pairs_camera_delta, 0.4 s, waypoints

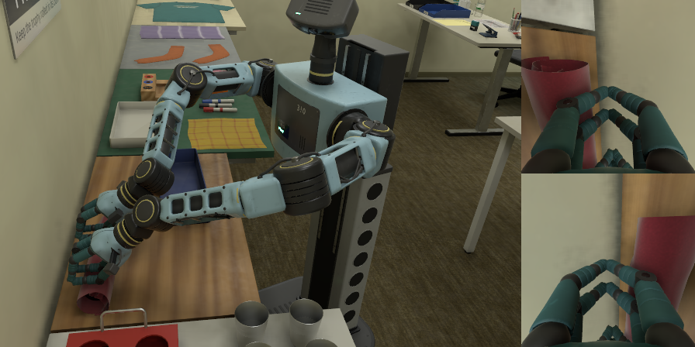R -411 135 1112, -79 58 21, 60 64 48, 0, tips 19 -6 132, 19 3 131, -19 2 131, -19 -8 131. L -385 207 998, -79 57 21, -59 -64 -48, 0, tips 19 5 130, 19 -6 130, -19 -5 130, -19 6 130. Base. Camera 767, 6 -86 -50

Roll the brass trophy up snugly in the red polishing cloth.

R: position x=+9 y=-26 z=-15 rotation rx=+0.6 ry=+3.3 rz=-5.5 thumb thumb_x=+0 thumb_y=+25 thumb_z=-16 index index_x=+0 index_y=-30 index_z=-22 middle middle_x=+0 middle_y=-30 middle_z=-22 ring ring_x=+0 ring_y=+31 ring_z=-20 | L: position x=+9 y=-25 z=-16 rotation rx=+0.7 ry=+2.9 rz=-5.8 grip=+1 thumb thumb_x=+0 thumb_y=-11 thumb_z=-5 index index_x=+0 index_y=+15 index_z=-8 middle middle_x=+0 middle_y=+15 middle_z=-7 ring ring_x=+0 ring_y=-17 ring_z=-8 | base forward=+0 left=+0 turn_left=+0.0
